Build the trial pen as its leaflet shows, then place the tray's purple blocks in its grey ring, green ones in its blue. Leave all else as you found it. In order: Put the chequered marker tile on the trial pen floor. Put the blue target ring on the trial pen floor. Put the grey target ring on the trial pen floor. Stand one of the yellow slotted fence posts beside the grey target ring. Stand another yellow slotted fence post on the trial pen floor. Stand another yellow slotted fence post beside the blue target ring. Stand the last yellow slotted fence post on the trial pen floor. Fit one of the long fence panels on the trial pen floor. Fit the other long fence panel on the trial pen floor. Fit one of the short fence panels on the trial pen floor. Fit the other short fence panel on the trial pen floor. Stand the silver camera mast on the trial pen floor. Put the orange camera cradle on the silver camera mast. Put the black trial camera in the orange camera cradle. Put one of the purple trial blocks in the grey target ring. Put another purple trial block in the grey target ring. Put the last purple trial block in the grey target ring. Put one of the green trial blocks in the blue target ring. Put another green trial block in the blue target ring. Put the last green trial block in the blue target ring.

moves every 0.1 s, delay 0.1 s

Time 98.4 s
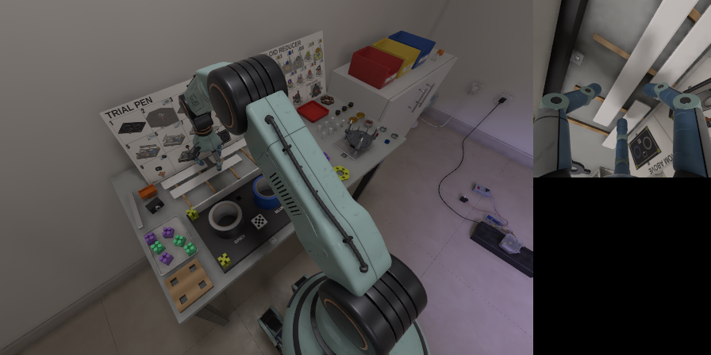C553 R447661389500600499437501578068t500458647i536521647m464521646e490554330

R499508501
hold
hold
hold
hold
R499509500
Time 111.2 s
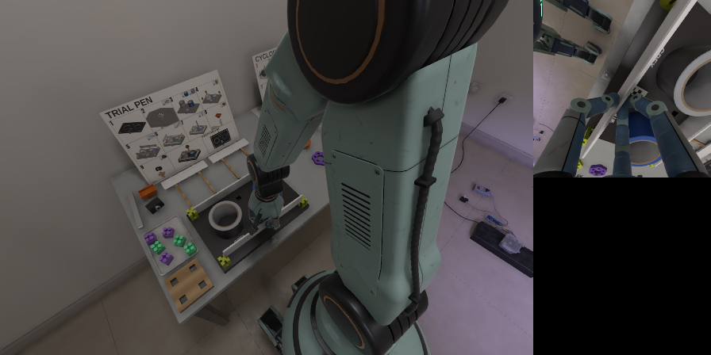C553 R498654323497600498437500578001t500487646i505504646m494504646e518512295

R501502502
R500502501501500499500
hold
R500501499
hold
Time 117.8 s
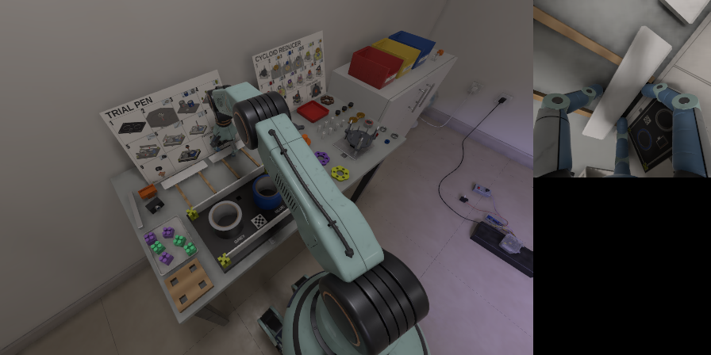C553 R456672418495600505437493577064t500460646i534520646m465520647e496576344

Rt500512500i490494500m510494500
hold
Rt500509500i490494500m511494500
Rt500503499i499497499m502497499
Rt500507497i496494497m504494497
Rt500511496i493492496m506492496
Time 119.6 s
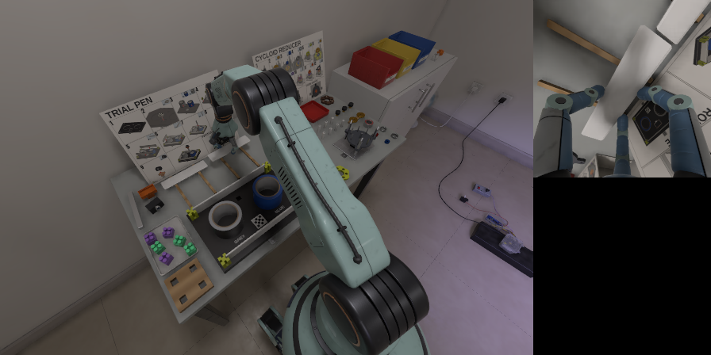C553 R460661407495600506437492577051t500463647i528517646m473517646e499553335

R515486452498500499500i492495497m508495497
R515487452
R514487452
R514486452
R515487453498500499500i496493498m504493498
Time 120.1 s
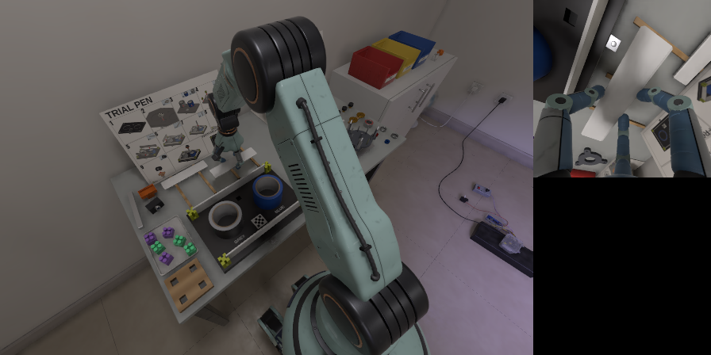C553 R468653380496600505437493577049t500464647i525517645m475517645e504532320

R515487452
R514487452498500498500
R513488455
R512491460
R510500470
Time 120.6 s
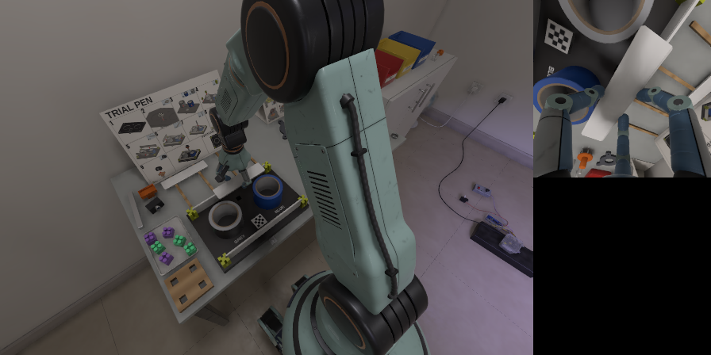C553 R476647355497600504437496577049t500464647i525517645m475517645e511519304

R506510480
R503515489i497492498m503492498
R501514496
R500508500499500500500
hold
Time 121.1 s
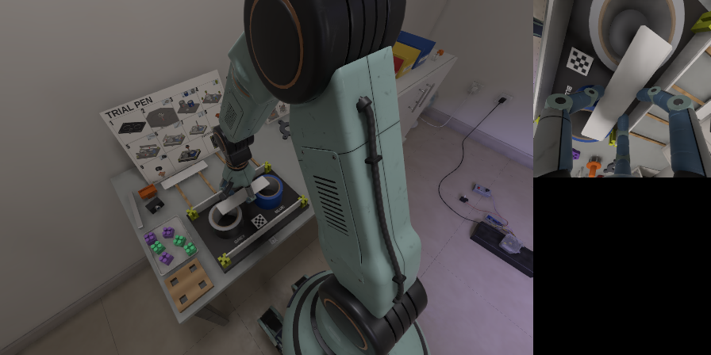C553 R479652347498600503437497577049t500463647i526517645m475517645e510519305

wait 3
Rt500506498i499496499m501496499
Rt500501500i499500500m501500500
Rt500498500i502501500m498501500
Rt500496500i504502500m496502500
Rt500494500i508504501m491504501
Ri509503501m491503501
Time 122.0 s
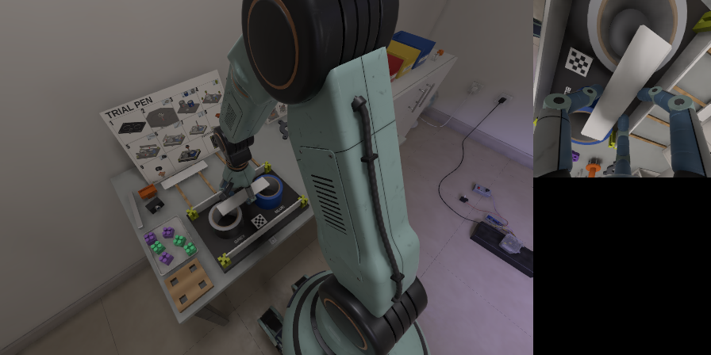C553 R479652347498600502437497577055t500460647i528518645m472518645e510519305

Rt500499500
hold
R500502500497500497500
R499504501492500493500m499500500
R499504502488500490500
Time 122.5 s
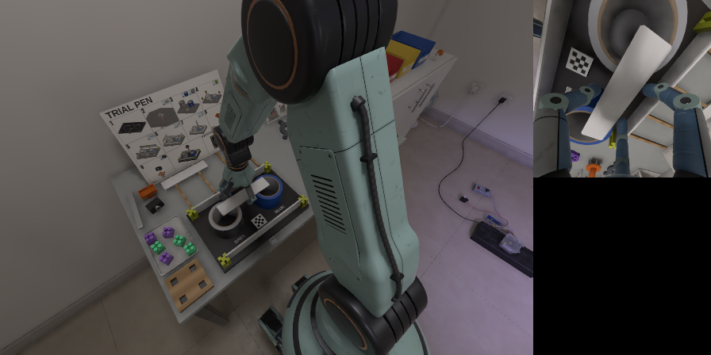C553 R479652347499600501437499578067t500457647i536521646m465521646e509520306

R499503502487500489500
R500502501487500490500
R500502501487500489500
R500503501487500489500t500503499i497498500m503498500
R500503501487500489500t500507499i492496499m508496499
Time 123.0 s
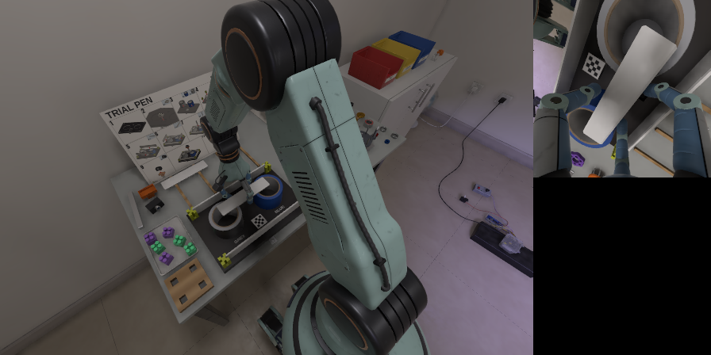C553 R479653347520595475440532573067t500458647i536521646m464521646e500532317

R501503500486500489500t500502500i498499500m502499500
R501503500487500489500t500508499i491495498m509495498
R500503500487501489500t500501500i499499500m501499500
R500502500487501489500t500507498i492495498m508495498
R500502500487500489500t500501500i500500501m500500501
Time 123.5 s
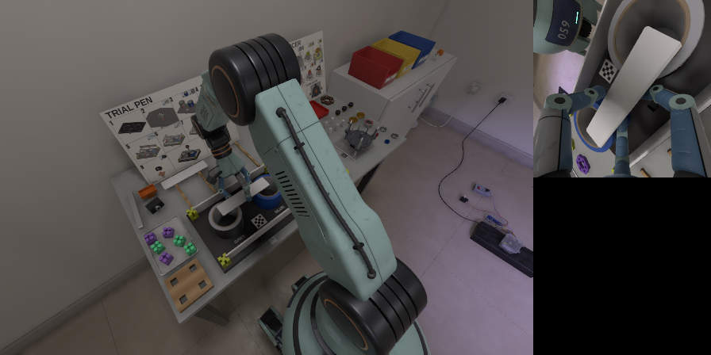C553 R480654347538580453450561562051t500465646i528517645m472516645e493547327

R501502499486500490500t500506499i493496499m507496499
R501501499489500492500t500502502i499499502m501499502
R500498499t500502501i498499501m502499501
R500495499t500502501i498499501m502499501
R500494499t500505500i497498500m504498500
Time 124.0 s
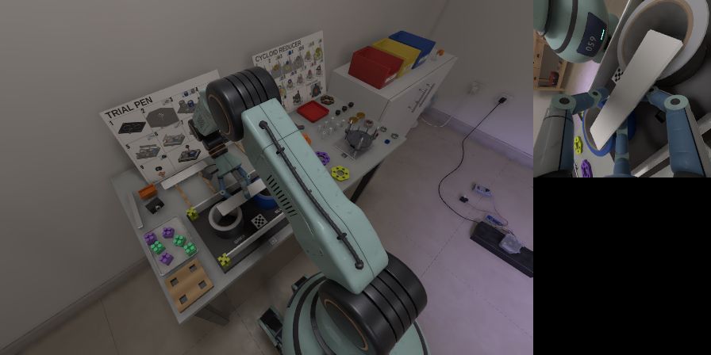C553 R480653346548565441459576550042t500469646i524514646m476514646e489556331

R501494500i496498500
R501494500t500505500i496498500m504498500
R501495499t500504500i497498500m504498500
R500495498t500504500i496498500m504498500
R501496498t500504500i496498500m504497500
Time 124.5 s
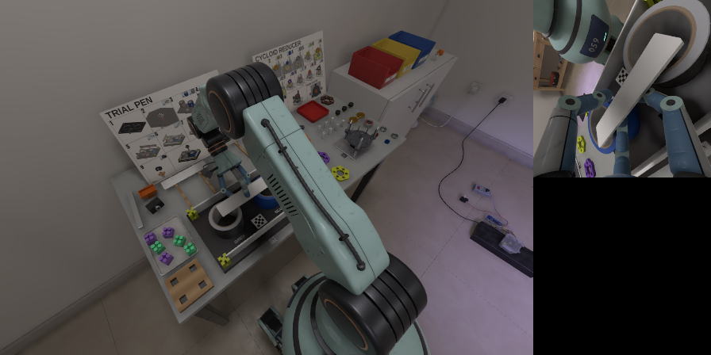C553 R480650346548565441459576550030t500477646i520511646m481511646e490554330

R501496499t500504500i496498500m504497500
R501497499t500504500i496497500m504497500
Rt500504500i496497500m504497500
Rt500504500i496497500m504497500
Rt500504500i496497500m505498500
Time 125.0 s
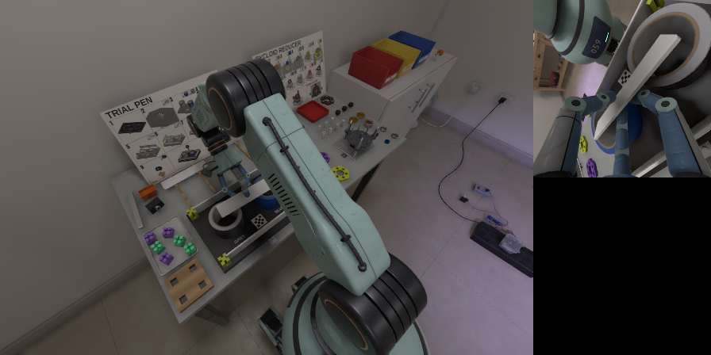C553 R481649345548565441459576550017t500483646i514508647m486508647e490553330

Rt500504500i496497500m505498500
Rt500504500i495497500m505497500
Rt500505500i495497500m505497500
Rt500499500i494497500m501499500
Ri494496499
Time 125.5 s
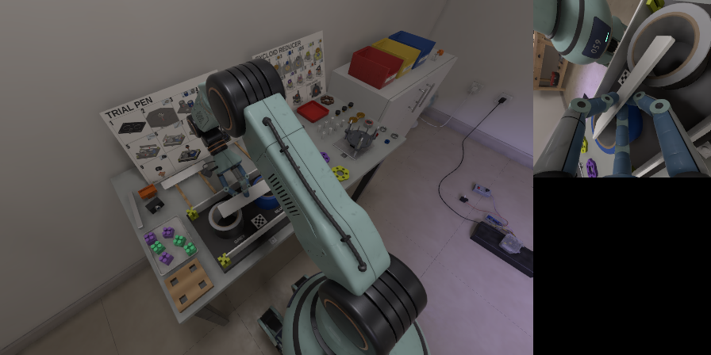C553 R481649345548565441459576550007t500487647i510506648m491506648e490553330

Rt500506497i494495496m507495496
Rt500513494i488492490m514491491
Rt500519491i482489485m521488485
Rt500518491i481488485m520488485
Rm519488486
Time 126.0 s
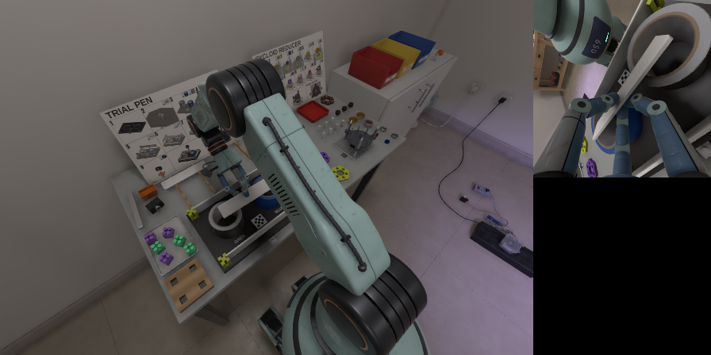C553 R481649345548565441459576550002t500488646i506505646m494504646e490553330

hold
R500496500
R500488500
R499483499501501499500
R498482497504503499500
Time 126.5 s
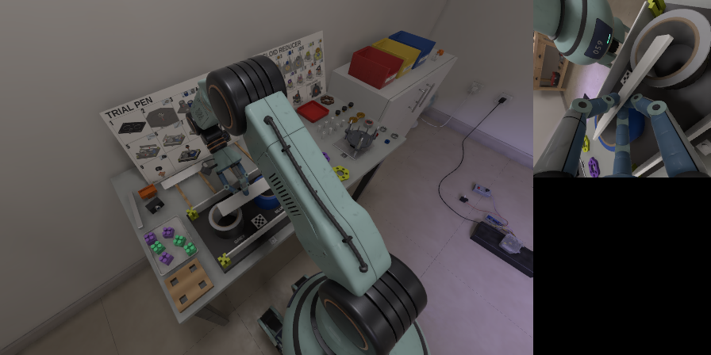C553 R481645345548565441460576551001t500488646i505505646m494505646e491550328

R496484495507505498500
R493489492510508497500
R491493490512510497500
R491494490513512497500
R491494490513512497500i483488487m519488486
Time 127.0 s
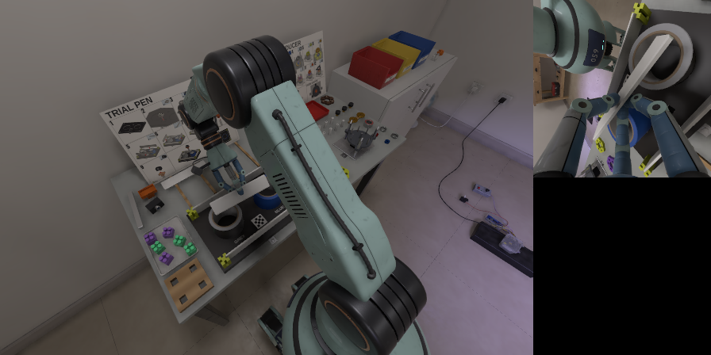C553 R477639341542574447473566570001t500488646i505505646m494505646e494540321

R490494489513512497500
R490494489513513498500
R490495489513514499500
R491496489513514499500
R491497489512514499500
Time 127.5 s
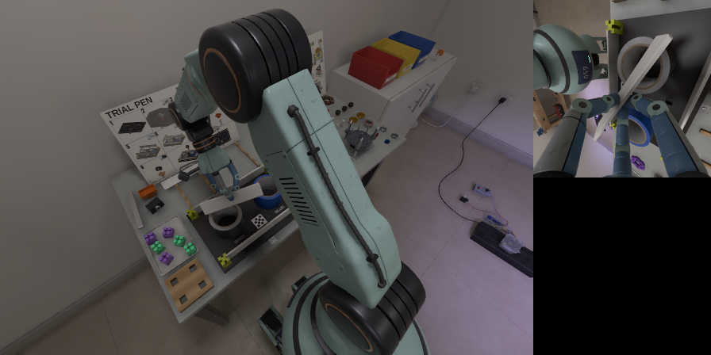C553 R472637336535583456493549587002t500488646i506505646m494505646e496533314

R490498489512514499500
R490498489512514499500
R491499489511514500500
R491499489510515501500
R491500489510515501500
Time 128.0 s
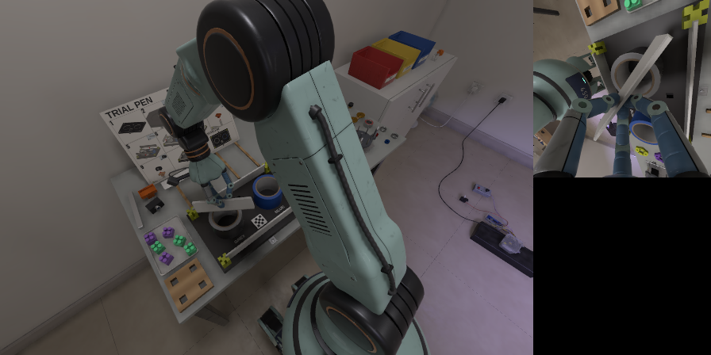C553 R466637329524592468521527594001t500488646i506505646m494505646e500524304

R491501489510515501500
R491503490510516502500
R490503489510516502500
R491505489510516502500t501517490i483488488
R491506489509515503500
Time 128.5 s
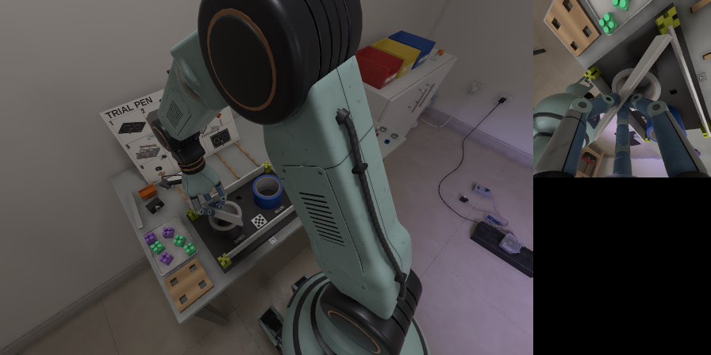C553 R461639324514597481548510587001t500488646i506505646m494505646e502519298

R491507488508516503500
R490507488508516504500t500516491i482488486
R491507489508515504500
R492507490507515504500
R493511492505513504500
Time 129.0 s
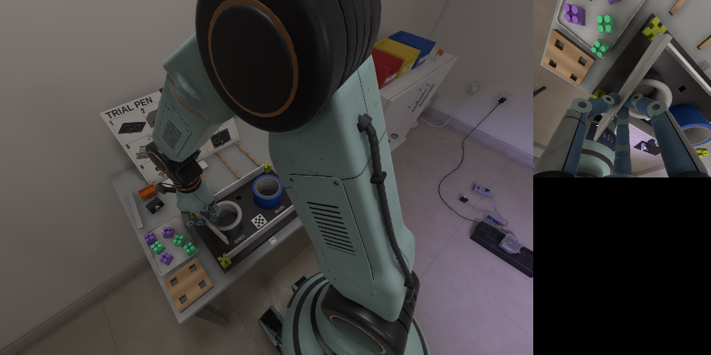C553 R456643318504600492571503570001t500488646i506505646m494505646e503517293

R495517494504509503500
R496519496503505502500
R498517498501502501500
R500512500
hold
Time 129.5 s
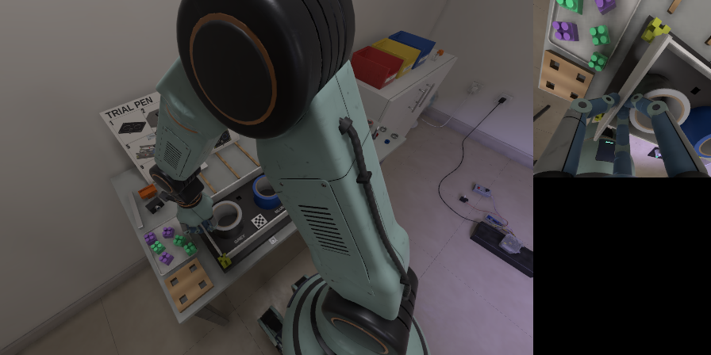C553 R454651316501600496577502563001t500488646i506505646m494505646e499519294

R501501500
hold
hold
hold
R499501499504500499500
R498501499507500499500
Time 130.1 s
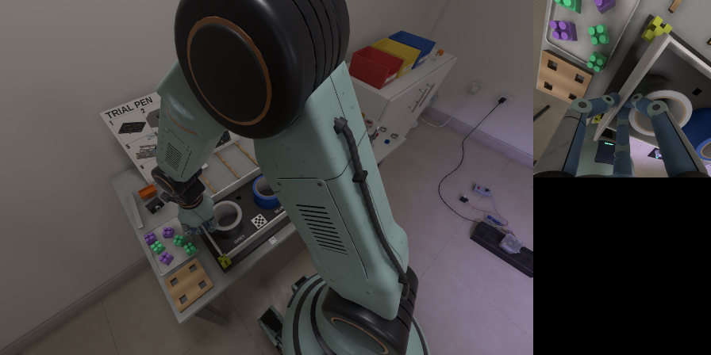C553 R454652316501600497577502563001t500488646i506505646m494505646e499519294

R497501499506500500500
R498501500504501500500
R500502500503500500500
R500503499502500501500
R500504499501500501500
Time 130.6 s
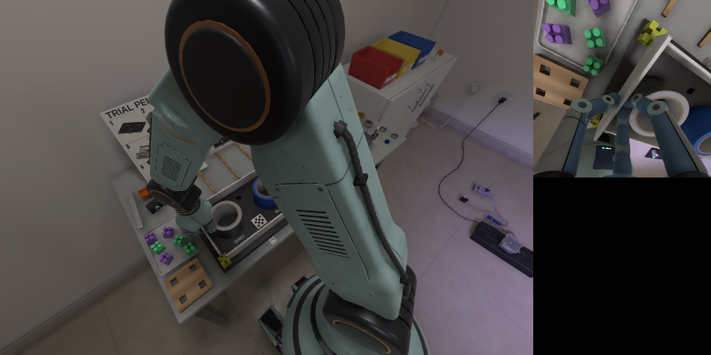C553 R453653316501600506578496563001t500488646i506505646m494505646e498519292

R501504500
R501504499
R502503498499500499500
R502502499498501498500
R501502500498501499500
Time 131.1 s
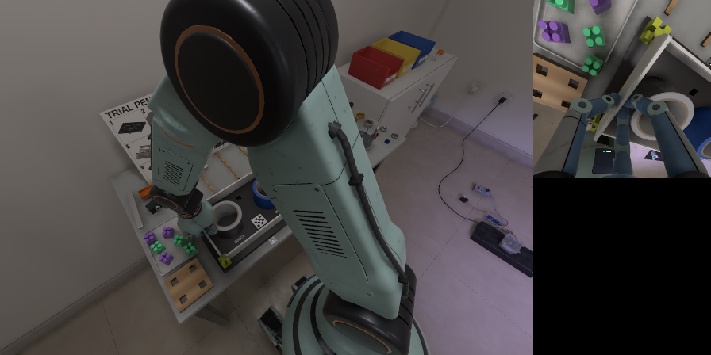C553 R454655316502600505578496563001t500488646i506505646m494505646e497520293

R500501500498500499500
R499501500499499499500
R499501500
R499501499499499499500
R499502500
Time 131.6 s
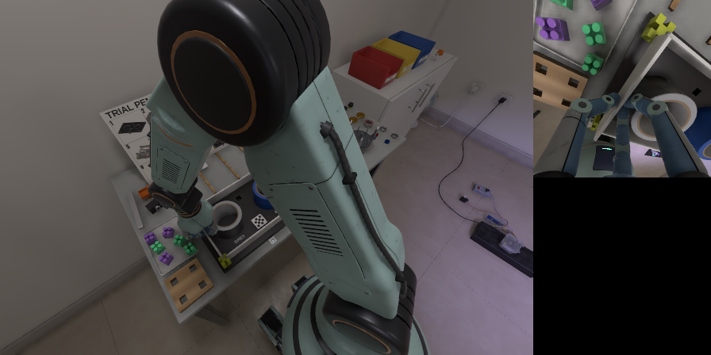C553 R454655316503600503577496563001t500488646i506505646m494505646e496521294

R500504501499500499500
R500504501499501499500
R499502501
R500501500499500500500
hold
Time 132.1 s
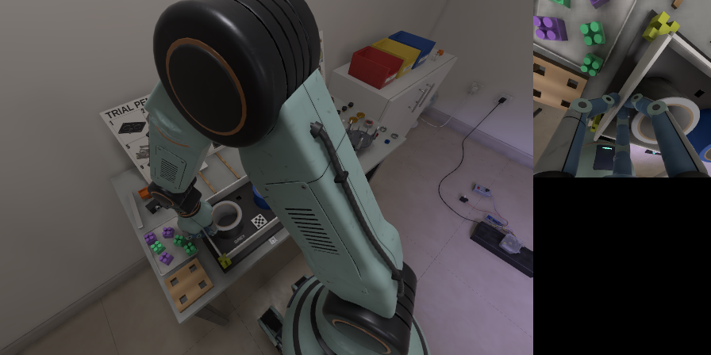C553 R454657316505600501577496563001t500488646i506505646m494505646e494522295

R500500500
hold
hold
R500501500
R500505500
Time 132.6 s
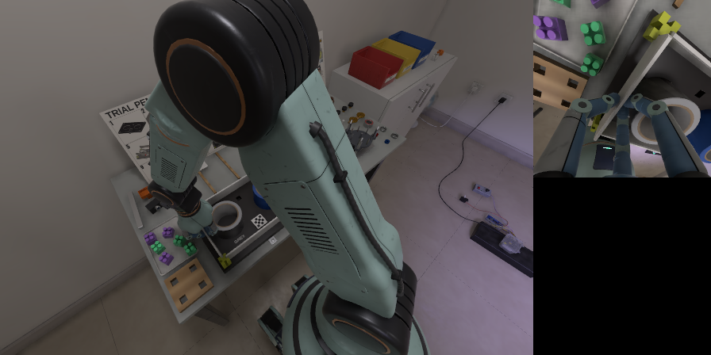C553 R454657316505600501577496563001t500488646i506505646m494505646e494523295

R500509500
R500511500500500499500
R500511500
R500507499501500500500
Rt500513494i486491490m515490490
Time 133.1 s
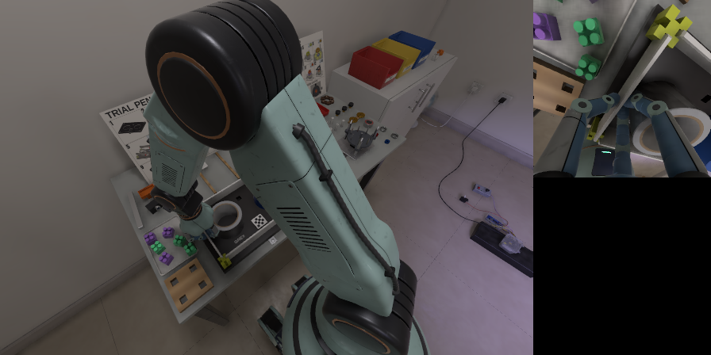C553 R454662316506600501577495563001t500488646i505505646m495505646e491525296

Rt500504498i495497497m505496497
Rt500499500i501500500m499500500
Rt500497500i503501500m497501500
Rt500495500i504502500m496502500
Rt500494500i507503500m492503500
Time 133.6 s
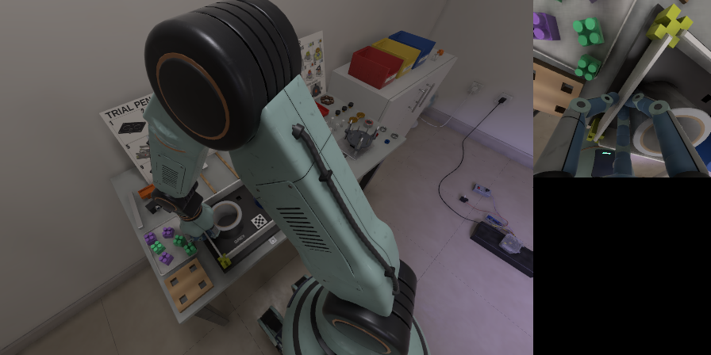C553 R454662316505600501577495563008t500485647i508507646m492507646e491525296

Rt500497500i508502500m491503500
Rt500501500i508502500m492502500
Rt500502500i503500500m497500500
Ri500500501m501499500
Ri498499500
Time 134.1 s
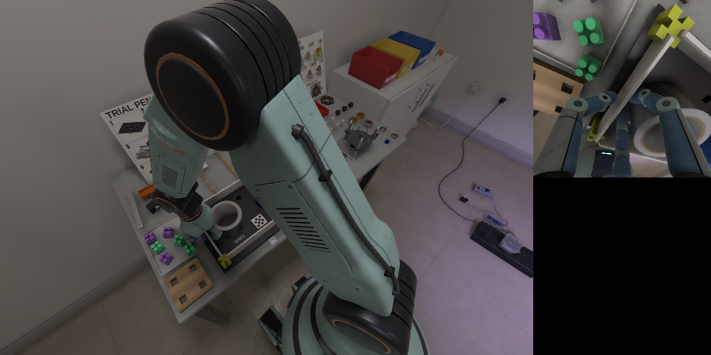C553 R454662316505600502577495563020t500483647i516509646m484509646e491525296

hold
hold
R500492500
R499483501
R500474501
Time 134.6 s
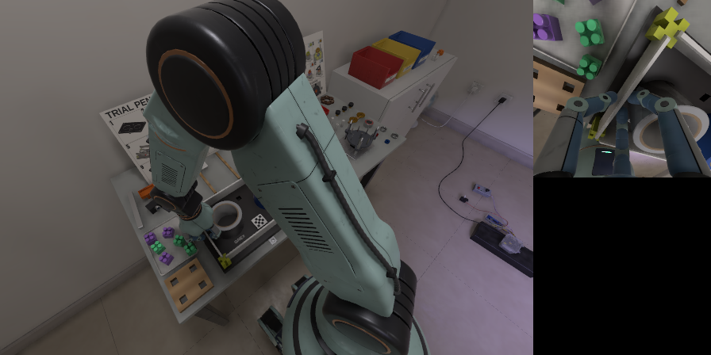C553 R454659316505600502577495563017t500483647i515508646m486508646e492524296

R499470503500498500500t500494500i505503500m495503500
R495476508499494500500t500482500i516509500m484509500
R492486515499491500500t500478500i520511500m480511500
R489494521500487500500t500483500
R486498526500483500500
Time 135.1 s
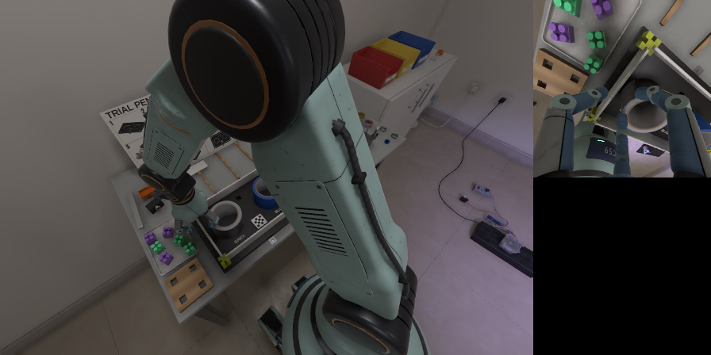C553 R450648322505600502568496573057t500463647i531518646m469518646e498520294

R485500528500481501500i503502500
R485501528500481501500
R485500528500482501500
R486500528500482501500
R486501528500482501500
